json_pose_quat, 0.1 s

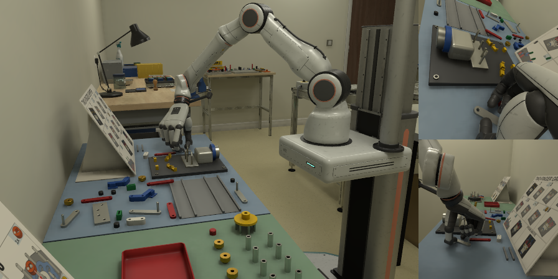R 484 -332 820, -9 8 -99, 65 76 0, 11, tips 25 44 154, 25 90 157, 9 62 105, -14 57 94, -31 55 84. Base. Camera 804 1018 1264, -29 -92 -28, -95 31 -2
{"arm": {"position": [0.484, -0.332, 0.820], "rotation": [0.057, -0.346, -0.936, -0.020], "gripper": 0.011, "thumb": [0.025, 0.044, 0.154], "index": [0.025, 0.090, 0.157], "middle": [0.009, 0.062, 0.105], "ring": [-0.014, 0.057, 0.094], "little": [-0.031, 0.055, 0.084]}, "base": [0.000, 0.000, 0.000]}

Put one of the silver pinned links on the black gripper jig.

{"arm": {"position": [0.485, -0.332, 0.820], "gripper": 0.010, "thumb": [0.025, 0.046, 0.154], "index": [0.025, 0.087, 0.156], "little": [-0.030, 0.056, 0.084]}}
